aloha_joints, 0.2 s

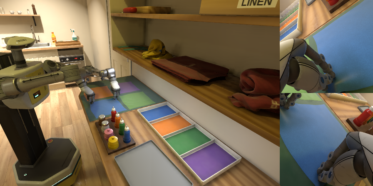R joints 105 11 -92 97 -105 96 -41, 468 107 19, 0 0 -100, 84 -54 0, 0, tips 17 44 135, 25 53 135, 7 53 135, -11 45 65. L joints 48 55 -40 110 76 -67 -2, 652 203 19, 0 -1 -100, -57 82 0, 0, tips 19 -55 132, 27 -61 136, 5 -44 130, -11 -45 63. Torso joints 580. Base. Camera 896 -1007 699, -1 89 -46, 100 3 2
[0.829, 0.965, -0.690, 1.912, 1.318, -1.167, -0.027, 0.00, 0.019, -0.055, 0.132, 0.027, -0.061, 0.136, 0.005, -0.044, 0.130, -0.011, -0.045, 0.063, 1.833, 0.200, -1.597, 1.685, -1.824, 1.675, -0.723, 0.00, 0.017, 0.044, 0.135, 0.025, 0.053, 0.135, 0.007, 0.053, 0.135, -0.011, 0.045, 0.065, 0.580, 0.000, 0.000, 0.000]

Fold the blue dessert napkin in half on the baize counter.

[0.829, 0.965, -0.690, 1.912, 1.318, -1.167, -0.026, 0.00, 0.020, -0.071, 0.123, 0.023, -0.046, 0.130, 0.005, -0.044, 0.129, -0.011, -0.045, 0.061, 1.833, 0.200, -1.597, 1.686, -1.824, 1.675, -0.723, 0.00, 0.018, 0.049, 0.134, 0.025, 0.053, 0.134, 0.007, 0.054, 0.135, -0.011, 0.044, 0.069, 0.580, 0.000, 0.000, 0.000]
